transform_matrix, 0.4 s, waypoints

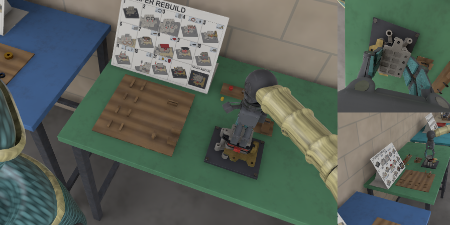R 678 -336 100, 0 -1 -100, 99 16 0, 63. Base. Camera -6 -359 971, 57 24 -78, 46 -88 7
matrix: -0.156 0.988 0.000 0.678 0.988 0.156 -0.007 -0.336 -0.007 -0.001 -1.000 0.100; gripper: 0.063
base: 0.000 0.000 0.000

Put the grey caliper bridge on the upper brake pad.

matrix: -0.147 0.989 0.000 0.677 0.989 0.147 -0.006 -0.336 -0.006 -0.001 -1.000 0.092; gripper: 0.053
